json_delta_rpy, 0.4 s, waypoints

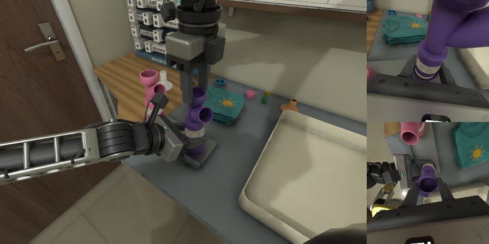R 395 -164 196, 2 -2 -100, 50 -87 3, 45. L 396 -170 62, 22 -87 -44, -97 -24 -1, 52. Base. Head -21 43. Camera 117 -30 395, 68 -26 -68, -36 -93 0

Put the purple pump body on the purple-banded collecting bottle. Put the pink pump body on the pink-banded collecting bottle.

{"right": {"position": {"x": 0.1, "y": 3.0, "z": -3.1}, "rotation": {"roll": 0.0, "pitch": 0.5, "yaw": 0.0}, "grip": 0.32}, "left": {"position": {"x": 0.4, "y": 0.3, "z": 0.0}, "rotation": {"roll": -0.5, "pitch": 0.2, "yaw": 0.1}, "grip": 0.38}, "base": {"forward": -0.4, "left": 0.1, "turn_left": 0.0}}
